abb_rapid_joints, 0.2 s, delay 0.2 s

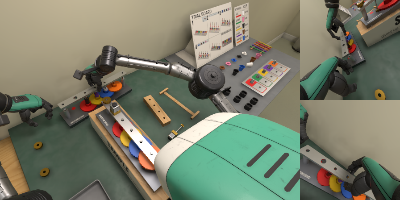R joints 132 10 -98 60 83 -70 48, 722 15 102, 0 0 -100, 100 10 0, 24, tips 15 27 124, 24 66 125, 7 66 125, -10 43 56, -22 42 51. L joints 115 30 -66 35 105 -93 -66, 709 249 69, 0 0 -100, -25 97 0, 33, tips 15 -22 125, 24 -70 125, 7 -71 126, -10 -40 66, -21 -39 59. Torso joints 83. Base. Camera 201 189 621, 48 -46 -75, -62 -78 8
T_ROB_R: MoveAbsJ [131.8,9.7,-98.0,60.2,82.7,-70.1,47.8], vmax, fine, tool0;
T_ROB_R: g_MoveTo 24.1;
T_ROB_R: Set_thumb [15.4,26.7,124.2];
T_ROB_R: Set_index [23.9,65.7,125.3];
T_ROB_R: Set_middle [6.7,65.9,125.1];
T_ROB_R: Set_ring [-9.8,42.8,55.6];
T_ROB_R: Set_little [-21.7,41.7,50.8];
T_ROB_L: MoveAbsJ [114.5,29.8,-66.1,35.3,105.2,-93.3,-66.1], vmax, fine, tool0;
T_ROB_L: g_MoveTo 32.8;
T_ROB_L: Set_thumb [15.0,-22.5,124.9];
T_ROB_L: Set_index [23.8,-70.0,125.3];
T_ROB_L: Set_middle [6.7,-70.6,125.6];
T_ROB_L: Set_ring [-10.0,-39.8,66.2];
T_ROB_L: Set_little [-20.9,-38.9,59.3];
Set_torso [83.1];
Set_base [0.0,0.0,0.0];

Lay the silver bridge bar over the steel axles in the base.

T_ROB_R: MoveAbsJ [131.5,9.8,-98.1,60.7,82.5,-69.9,48.3], vmax, fine, tool0;
T_ROB_R: g_MoveTo 9.3;
T_ROB_R: Set_thumb [17.4,53.8,114.7];
T_ROB_R: Set_index [22.2,52.8,121.3];
T_ROB_R: Set_middle [6.1,52.6,119.9];
T_ROB_R: Set_ring [-9.9,43.0,55.3];
T_ROB_R: Set_little [-21.0,40.9,51.5];
T_ROB_L: MoveAbsJ [114.4,29.9,-66.1,35.4,105.2,-93.3,-66.1], vmax, fine, tool0;
T_ROB_L: g_MoveTo 33.1;
T_ROB_L: Set_thumb [15.2,-22.3,124.8];
T_ROB_L: Set_index [23.8,-69.8,125.3];
T_ROB_L: Set_middle [6.6,-70.6,125.6];
T_ROB_L: Set_ring [-10.1,-39.8,66.1];
T_ROB_L: Set_little [-21.2,-39.3,59.1];
Set_base [-0.1,0.0,0.0];
